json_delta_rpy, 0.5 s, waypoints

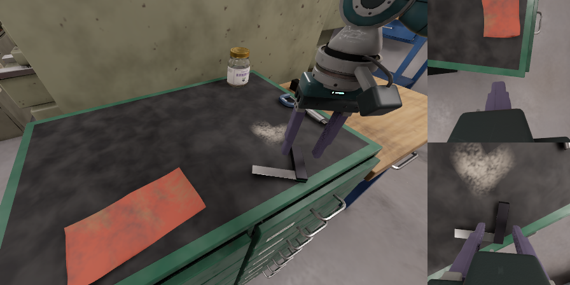R 306 -296 944, 0 1 -100, -58 -81 -1, 46. L 320 223 1021, 5 -25 -97, -98 -21 0, 0. Head -28 44. Camera 172 -39 1191, 64 -34 -69, -47 -88 0

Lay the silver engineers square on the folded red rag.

{"right": {"position": {"x": -2.8, "y": -0.9, "z": -30.0}, "rotation": {"roll": -0.1, "pitch": 0.2, "yaw": 0.0}}, "left": {"position": {"x": -0.4, "y": 0.7, "z": 0.6}, "rotation": {"roll": 0.1, "pitch": 0.0, "yaw": 0.0}}, "head": {"pan": 0.0, "tilt": 0.1}}
